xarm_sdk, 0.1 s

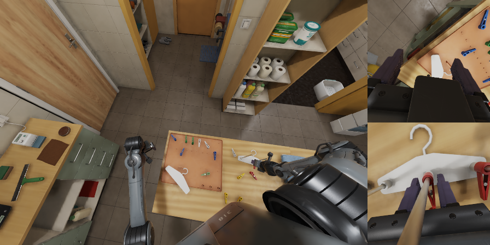R 18 -563 47, 18 -22 -96, -76 -65 0, 33. L 453 96 266, 0 0 -100, 0 -100 0, 94. Base. Camera 211 -30 1042, 35 -21 -91, -51 -86 0
right.set_servo_cartesian([18.0, -563.5, 47.1, 179.9, -16.5, -49.6])
right.set_gripper_position(295)
left.set_servo_cartesian([453.3, 95.8, 266.5, 180.0, 0.0, 0.0])
left.set_gripper_position(850)
base.move(0.0, 0.0, 0.0)

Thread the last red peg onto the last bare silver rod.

right.set_servo_cartesian([16.5, -562.0, 52.1, 179.9, -16.5, -49.6])
left.set_servo_cartesian([453.4, 95.7, 266.5, 180.0, 0.0, 0.0])
base.move(-0.2, -0.1, 0.0)
